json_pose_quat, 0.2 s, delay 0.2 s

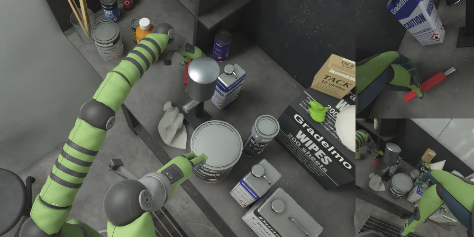R 438 55 424, 0 0 -100, 100 0 0, 118, tips 15 -28 141, 23 110 144, 6 110 144. L 848 449 53, 11 18 -98, -72 70 4, 47, tips 15 -10 146, 23 -72 144, 6 -73 144. Camera 344 -68 1182, 25 29 -92, 77 -64 0
{"right": {"position": [0.438, 0.055, 0.424], "rotation": [0.000, 0.707, 0.707, -0.001], "gripper": 0.118, "thumb": [0.015, -0.028, 0.141], "index": [0.023, 0.110, 0.144], "middle": [0.006, 0.110, 0.144]}, "left": {"position": [0.848, 0.449, 0.053], "rotation": [0.087, -0.385, 0.917, 0.061], "gripper": 0.047, "thumb": [0.015, -0.010, 0.146], "index": [0.023, -0.072, 0.144], "middle": [0.006, -0.073, 0.144]}}

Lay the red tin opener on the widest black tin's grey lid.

{"right": {"rotation": [0.000, 0.707, 0.707, 0.000]}, "left": {"position": [0.847, 0.450, 0.022], "gripper": 0.048, "thumb": [0.015, -0.009, 0.146]}}
